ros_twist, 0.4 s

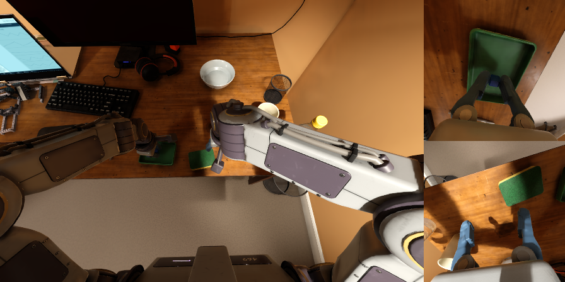R 366 -38 875, 0 0 -100, 0 100 0, 72. L 386 202 785, 0 0 -100, -99 13 0, 15. Base. Camera 216 -1 1312, 36 -1 -93, -2 -100 0

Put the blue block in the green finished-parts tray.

right_twist: {linear: {x: 0.000, y: 0.000, z: 0.000}, angular: {x: 0.00, y: 0.00, z: 0.00}}
right_gripper: {position: 0.072}
left_twist: {linear: {x: 0.000, y: 0.003, z: -0.024}, angular: {x: 0.00, y: 0.00, z: 0.00}}
left_gripper: {position: 0.011}
cmd_vel: {linear: {x: 0.000, y: 0.000}, angular: {z: 0.000}}
